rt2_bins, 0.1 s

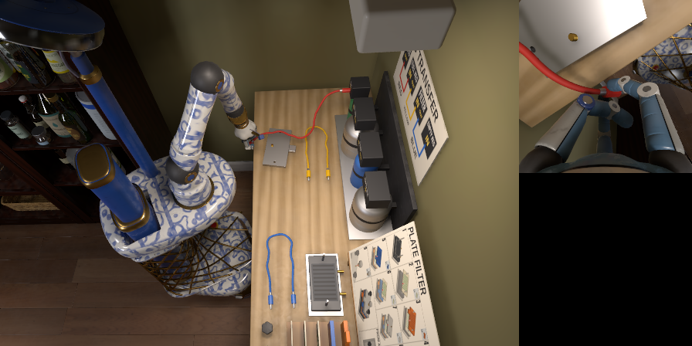R 365 155 803, 18 -2 -98, -98 6 -18, 22, tips 0 28 101, 13 4 142, -14 4 142. Base. Camera 88 -752 2154, 15 48 -86, 90 -42 -7

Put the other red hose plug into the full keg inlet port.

0 132 120 139 127 139 144 242 128 128 128 128 128 128 128 128 128 128 128 128
